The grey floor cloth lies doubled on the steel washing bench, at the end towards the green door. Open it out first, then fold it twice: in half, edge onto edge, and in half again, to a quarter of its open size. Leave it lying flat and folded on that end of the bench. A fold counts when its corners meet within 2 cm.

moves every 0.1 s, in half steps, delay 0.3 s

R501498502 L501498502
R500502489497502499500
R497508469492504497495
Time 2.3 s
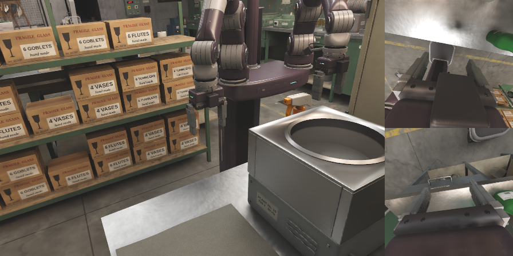C526 R505591437500600499589501545094e525490489 L610581464500600500411500455094e617490525

R493516442488506497500
R492522418482508495496
R491526406480510494500
R489528402478512495497
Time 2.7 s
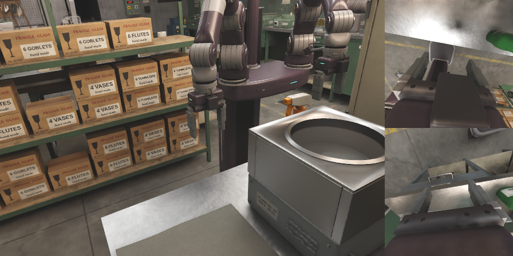C526 R505592432501600496590501543089e524491487 L610581464500600500411500455094e617490525

R489528402477512493500
R491526401477510493497
R491526401477510493500
R489526402476512495496
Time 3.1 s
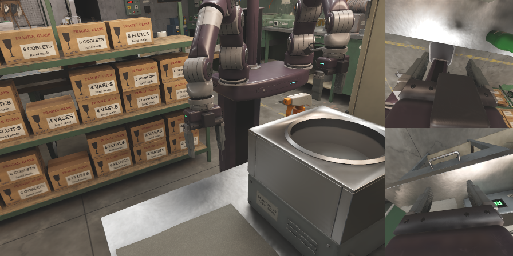C526 R503599411505598482593502536082e520500476 L610581464500600500411500455094e617490525

R489526402476512495500
R491526401475510494497
R491526401477510493500
R489526402478512495500
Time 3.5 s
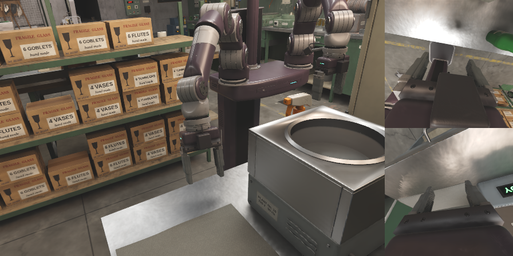C526 R500605389508594467596502528075e516513466 L610581464500600500411500455094e617490525

R489522413478510495500
R492516433482508495500
R495508460488504499500
R500500485494502501497
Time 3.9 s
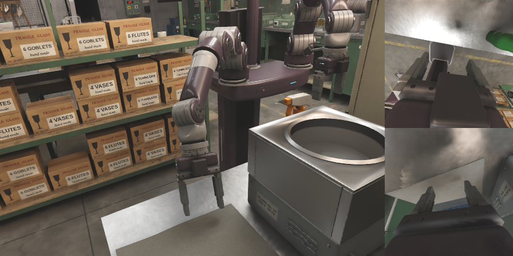C526 R498611368509588452598501520072e514531457 L610581464500600500411500455094e617490525

R500496500496502500497
hold
R501496502500500500500
hold
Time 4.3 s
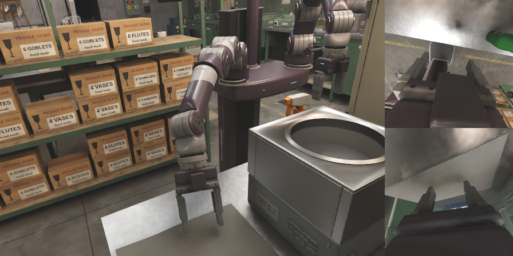C526 R497613360509584447599500517069e513543454 L610581464500600500411500455094e617490525

hold
hold
hold
hold
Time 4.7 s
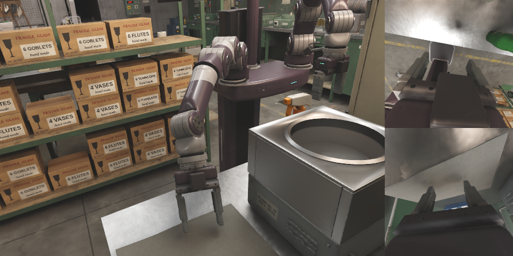C526 R497613360509584447599500517069e513543454 L610581464500600500411500455094e617490525

R500496504
R501494506
hold
R502496505
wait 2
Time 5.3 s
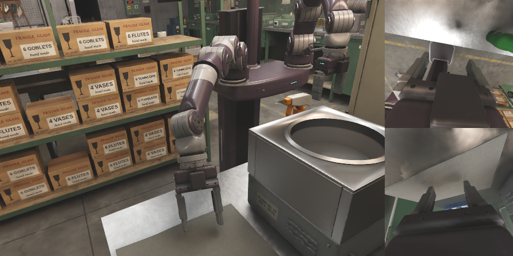C526 R497613360509584446599500517069e513542454 L610581464500600500411500455094e617490525

R502508504
R502518504
R502522504
R500520504500502500500
R502512510505512502500
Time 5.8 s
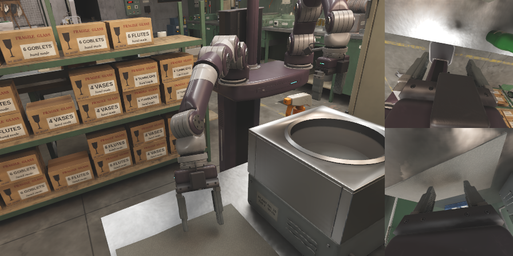C526 R498614361509584446599500517069e513542454 L610581464500600500411500455094e617490525

R504508518512524501500
R505508522515532500500
R506510524515536500500
R504508524514536498500
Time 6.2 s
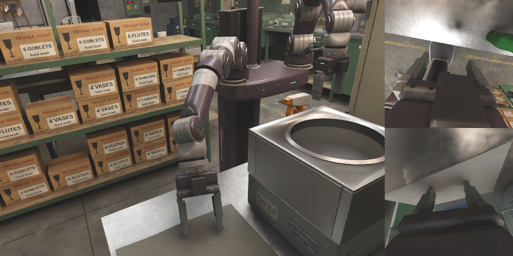C526 R497617361507585447599501513069e514544453 L610581464500600500411500455094e617490525

R504508524514536498500
R502508523514538496500
R502508523512538497500
R501508522509538496500
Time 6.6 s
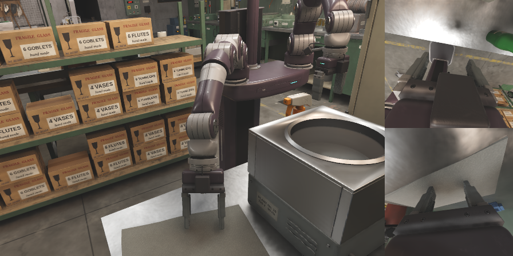C526 R498617365494589455599500488069e518540453 L610581464500600500411500455094e617490525

R501508522509538496500
R500508520507538497500
R499508518505534498500
R498508514504522498500
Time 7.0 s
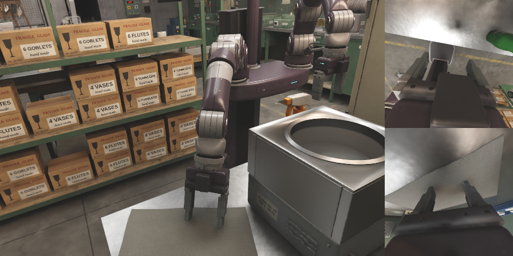C526 R498618368485592464592500462069e521539452 L610581464500600500411500455094e617490525

hold
hold
hold
R499490507
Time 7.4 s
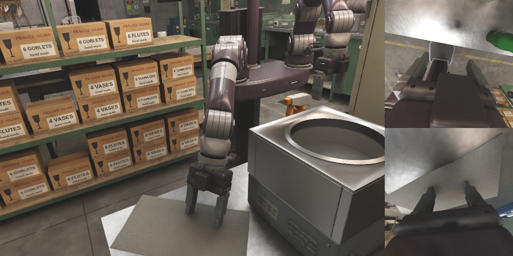C526 R498618371479594471581500442069e523540451 L610581464500600500411500455094e617490525

R496476506502498499500
R490474502500484500500
R486482504497470499500
R483490506497464499500
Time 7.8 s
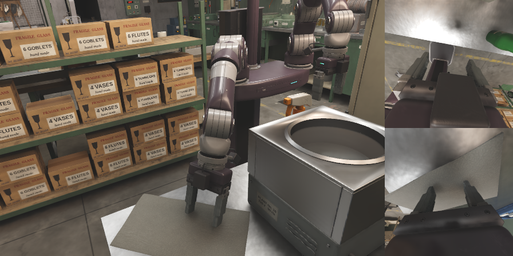C526 R497617371480594472581500441069e523540451 L610581464500600500411500455094e617490525

R479494507498464501500
R478496505498464501500
R479496503497464499500
R479496503497464499500
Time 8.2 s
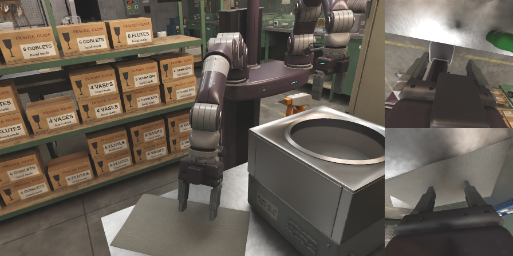C526 R494614372486594468592500460069e519536453 L610581464500600500411500455094e617490525

R478498505498464501500
R483502506498466501500
R485510505498472501500
R491518504498484501500
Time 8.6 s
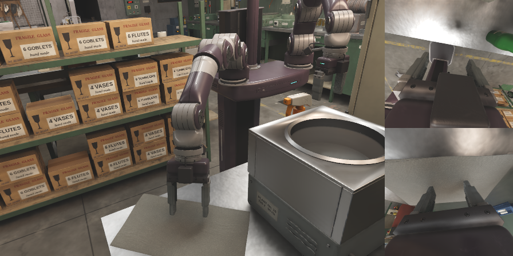C526 R489614372496593464599500487069e514537454 L610581464500600500411500455094e617490525

R499522503498498501500
R508514507502512499500
R515504515506524499500
R522504519509530500500
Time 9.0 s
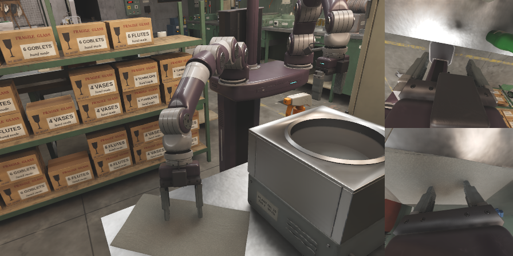C526 R486617372501593463600500504069e510541455 L609581464500600500411500455094e617490525

R522504519509534500500
R524504520510536498500
R524504520510536498500
R527504521510534498500
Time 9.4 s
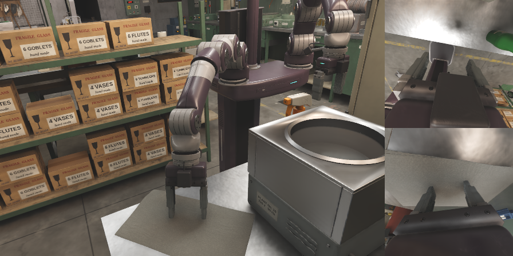C526 R489618374495594467599500486069e512539455 L610581464500600500411500455094e617490525

R530504524507534497500
R533504525507536497500
R531504525507536497500
R532504523507536497500
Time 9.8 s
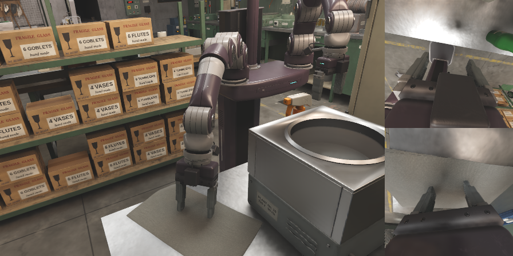C526 R494618378489596474592500461069e517536454 L610581464500600500411500455094e617490525

R532504523507534497500
R530504522506532495500
R524504520505530496500
R514504511504518498500
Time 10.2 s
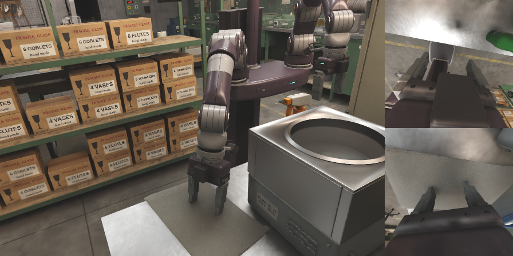C526 R500618382486597482578500438069e522533454 L610581464500600500411500455094e617490525

hold
R502504505
hold
hold
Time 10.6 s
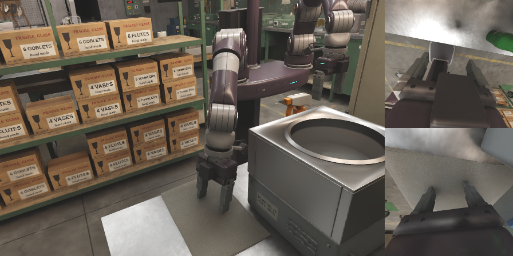C526 R504618384486598487567500426069e524532453 L610581464500600500411500455094e617490525

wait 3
R499502507
R496500511
R497488508
R499474507501498502500
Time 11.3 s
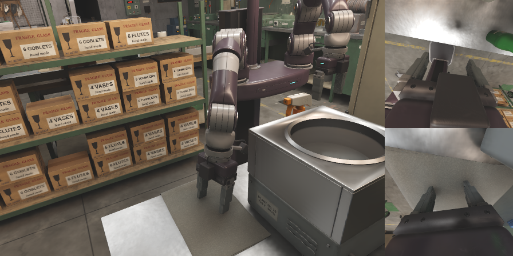C526 R504619384486598487567499426069e524532453 L610581464500600500411500455094e617490525

R497470508496488506500
R493476510493476510500
R492480512492468512500
R492480510493464514497
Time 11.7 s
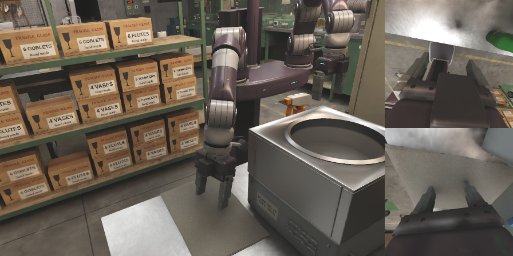C526 R503616385485598487569500427069e524529454 L609581464500600500411500455094e617490525

R492482510493464514500
R490482511495466513500
R491482513495466513500
R491482513493466514500
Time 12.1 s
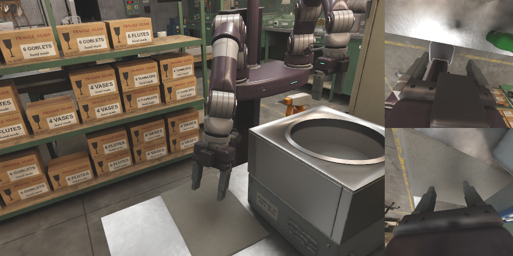C526 R501612387481595477584504446066e525521458 L610581464500600500411500455094e617490525

R493482514493466514500
R493480514493466514497
R493482514493466514497
R494484516495466513500
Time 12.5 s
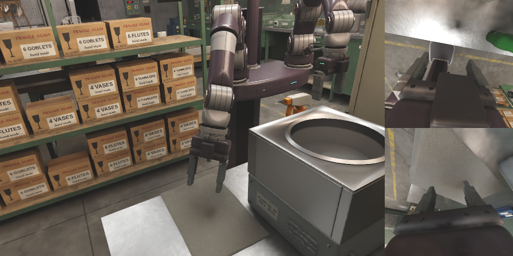C526 R499608389478592467595512469066e524515463 L610581464500600500411500455094e617490525

R495484518495466513500
R495484518492466512500
R496484520492466512500
R496484520491466515500
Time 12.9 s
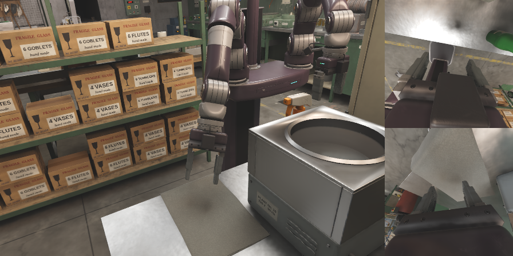C526 R498605392479588457598521494063e524509467 L610581464500600500411500455094e617490525

R498486521491466515497
R499486522492468512500 L500498504498500501500
R502488523492468510500e480474505 L487492501492498501500e499500503
R502490523490466511500 L473484499483496506495e495486528
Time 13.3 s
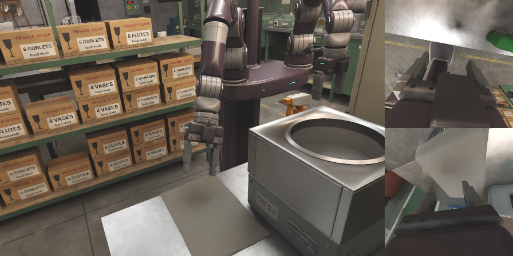C526 R496602396482582446593532518063e522504472 L610581464500600500411500455094e617490525

R500488524489466514500 L458474499474496510500e493476543
R501486526486468513497 L447470500467494510497e492476550
R501486526486468513500 L444468497466492513500e493478549
R501488526486468513500 L442468493468494517496e495482544
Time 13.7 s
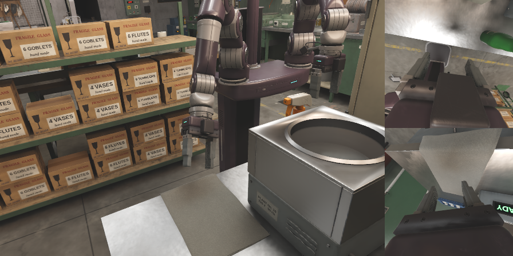C526 R496600400489577437582543538060e518499474 L605579464498600491412494453089e617488528

R503488525484468514500 L443470490469494518500e494484536
R503486525482470513500 L440472488470492520497
R503486525480470513500 L436476485470492522500
R503488527480472513496 L435482481471494524496
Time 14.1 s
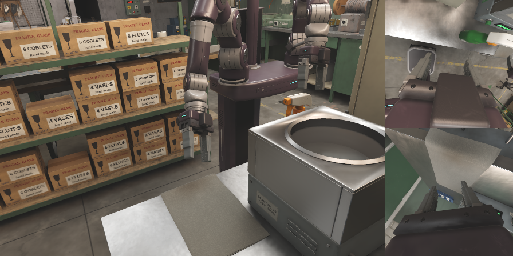C526 R496597406498569428566555551057e514498478 L593572462489594467416473453082e615483539

R505488526477472512500 L432486476472492526500
R507486525476472511500 L432490471474492525496
R508486527474474511500 L431496469475492527500
R510488526473476512497e482512508 L430500466476492529496e468516468
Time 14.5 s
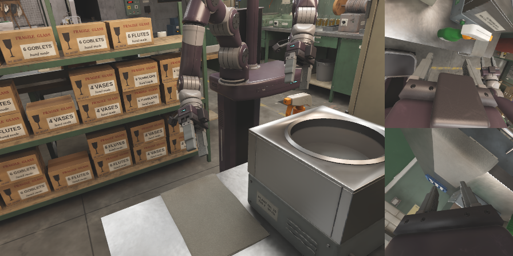C526 R497595411509558419547569554053e509498482 L578568458477581446425450457075e613482543

R511488526472478510500e460526503 L431504463478490530500e479510477
R511488526469478509500e471516498 L433506462478492530496e460532461
R513490525468480508500e460538503 L435512459478492530500
R516490526466482507500e457544502 L440514459478492530497
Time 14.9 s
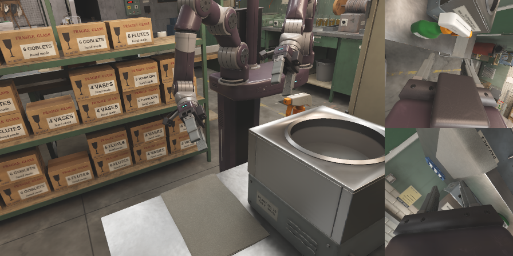C526 R498592417520543412530583547050e502502485 L564567450467564431440429463067e608485539

R515490524466484507500e457546497 L444516457478492530500
R515488524464484507496e462550498 L448520458477492532497e474534472
R517490523463486506500 L454522457477492532500e453566449
R517490523464488503496 L456524456476492530497e453574449
